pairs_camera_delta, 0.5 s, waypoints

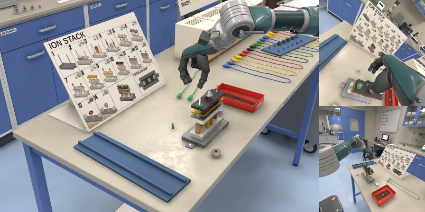R 97 -69 1009, -1 86 50, -73 -35 59, 28, tips 15 25 124, 24 68 126, 7 68 125, -10 40 66, -22 40 58. Base. Camera 636, 0 -87 -50

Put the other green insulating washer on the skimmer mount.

position x=+0 y=+0 z=+0 rotation rx=+0.2 ry=+0.0 rz=+0.1 grip=+26 thumb thumb_x=+0 thumb_y=-28 thumb_z=+1 index index_x=-5 index_y=+30 index_z=+0 middle middle_x=-2 middle_y=-24 middle_z=-31 ring ring_x=+0 ring_y=+0 ring_z=+0 little little_x=+0 little_y=+0 little_z=+1 | base forward=+0 left=+1 turn_left=+0.0
